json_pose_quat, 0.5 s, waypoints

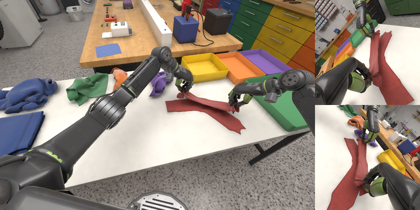R 562 -252 87, 0 0 -100, 62 78 0, 1, tips 15 41 123, 21 57 125, 4 57 125, -12 52 122, -28 54 109. L 613 -12 86, 7 -2 -100, -29 96 -4, 3, tips 16 -41 122, 20 -59 125, 4 -59 124, -12 -57 122, -27 -58 109. Base. Head 11 49. Camera 100 14 547, 64 13 -76, 20 -98 0
{"right": {"position": [0.562, -0.252, 0.087], "rotation": [0.001, -0.328, -0.945, -0.002], "gripper": 0.001, "thumb": [0.015, 0.041, 0.123], "index": [0.021, 0.057, 0.125], "middle": [0.004, 0.057, 0.125], "ring": [-0.012, 0.052, 0.122], "little": [-0.028, 0.054, 0.109]}, "left": {"position": [0.613, -0.012, 0.086], "rotation": [0.034, -0.147, 0.988, -0.017], "gripper": 0.003, "thumb": [0.016, -0.041, 0.122], "index": [0.020, -0.059, 0.125], "middle": [0.004, -0.059, 0.124], "ring": [-0.012, -0.057, 0.122], "little": [-0.027, -0.058, 0.109]}, "base": [0.000, 0.000, 0.000], "head": [0.200, 0.855]}

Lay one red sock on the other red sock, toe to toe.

{"right": {"position": [0.539, -0.247, 0.047], "gripper": 0.000, "thumb": [0.017, 0.047, 0.121], "index": [0.021, 0.052, 0.123], "middle": [0.004, 0.055, 0.124]}, "left": {"position": [0.591, -0.009, 0.047], "rotation": [0.009, -0.144, 0.989, -0.007], "gripper": 0.000, "thumb": [0.016, -0.046, 0.120], "index": [0.021, -0.055, 0.123], "middle": [0.004, -0.058, 0.124], "ring": [-0.013, -0.056, 0.122]}}
